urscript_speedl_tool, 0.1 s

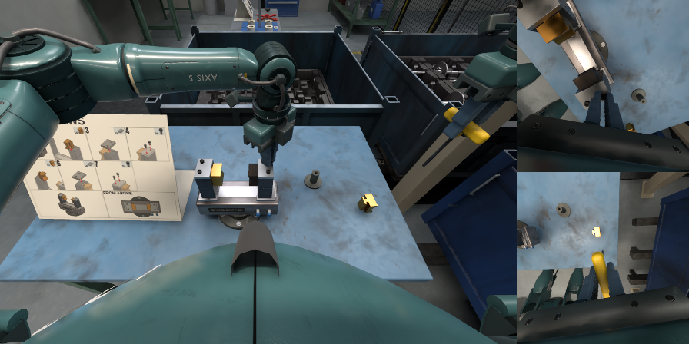R 354 236 291, 0 100 0, 98 0 19, 16. L 24 360 336, 0 100 0, 66 0 75, 9. Base. Head -1 51. Camera 567, 0 77 63, 100 0 0

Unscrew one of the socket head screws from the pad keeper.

speedl(in_tool([0.000, 0.000, 0.000, 0.00, 0.00, 0.00]), a=5) # right
rq_move(255) # right
speedl(in_tool([0.000, 0.000, 0.000, 0.00, -0.01, -2.29]), a=5) # left
rq_move(254) # left
set_base([0.000, 0.000, 0.00])
set_head([0.00, 0.00])
